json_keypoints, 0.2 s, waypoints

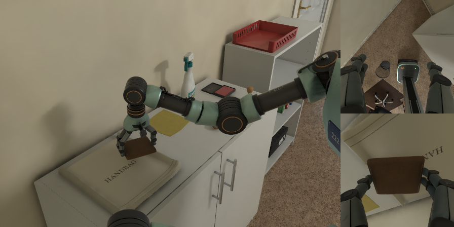R 651 -364 84, 3 -10 -99, 94 33 0, 103, tips 0 -62 146, 12 58 147, -12 58 147. L 657 237 125, 0 0 -100, 0 -100 0, 126, tips 0 75 145, 12 -74 147, -12 -74 147. Camera 623 556 778, -8 -85 -52, -99 10 0
{"right": {"points": [647.1, -351.6, 203.1, 592.9, -384.1, 84.1, 708.6, -343.0, 83.5], "thumb": [0.0, -61.8, 146.2], "index": [11.5, 58.1, 147.0], "middle": [-11.5, 58.1, 147.0]}, "left": {"points": [656.8, 237.0, 244.8, 656.5, 164.3, 124.6, 656.7, 310.4, 125.0], "thumb": [0.0, 75.2, 145.4], "index": [11.5, -74.1, 146.5], "middle": [-11.5, -74.1, 146.5]}}

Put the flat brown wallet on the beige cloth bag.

{"right": {"points": [671.4, -314.1, 173.2, 624.0, -343.8, 54.2, 725.2, -307.8, 53.4], "thumb": [0.0, -49.5, 148.0], "index": [11.5, 49.2, 148.0], "middle": [-11.5, 49.1, 148.0]}, "left": {"points": [656.9, 236.9, 244.6, 656.7, 164.1, 124.5, 656.9, 310.2, 124.8]}}
